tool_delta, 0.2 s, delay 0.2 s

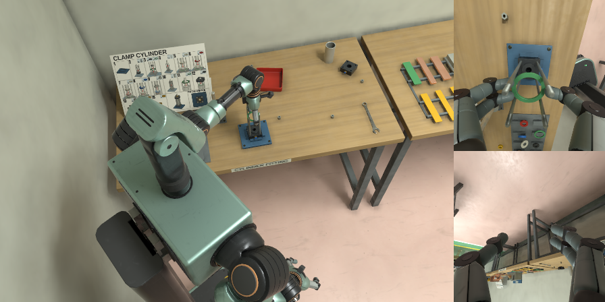R 137 1371 390, 33 85 42, -79 0 61, 70, tips 0 -44 145, 12 43 147, -12 43 147. L -6 1330 1029, 0 100 0, 15 0 -99, 44, tips 0 31 130, 12 -30 131, -12 -30 131. Base. Camera 2317, -7 84 54, 100 9 0

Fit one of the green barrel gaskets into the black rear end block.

R500500500500500500499t500501500i500500500m500500500 L500501511500500500485t500495499i500504499m500504499 B500500500
